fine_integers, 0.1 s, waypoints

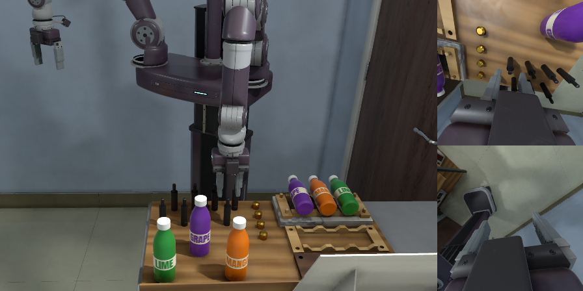R 214 -513 316, 0 0 -100, 0 -100 0, 94. L 366 282 123, -1 -1 -100, 55 -84 0, 38. Base. Camera 1273 692 752, -80 -40 -44, -46 89 4
21399,-51322,31628,-31407,0,31,9400,36613,28187,12295,30102,8936,-248,3834,0,0,0

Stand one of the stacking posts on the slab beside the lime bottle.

21367,-51201,31681,-31407,1,11,9400,36863,28039,12263,30224,8566,41,3834,21,-24,-11
